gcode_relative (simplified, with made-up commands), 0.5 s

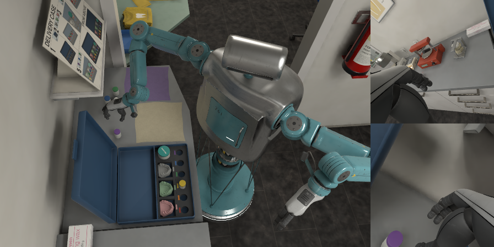R 404 -431 105, 15 -3 -99, 57 -81 11, 49, tips 15 15 124, 22 79 126, 4 79 125. L 329 415 419, 0 0 -100, -100 0 0, 96, tips 15 12 123, 21 -106 124, 4 -106 125. Base. Camera 827 399 1454, -40 -36 -84, -71 70 4

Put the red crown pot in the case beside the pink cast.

T1 G91 G1 X-15.6 Y-15.4 Z0.9 A3.6 B-1.8 C-19.1 S49.9
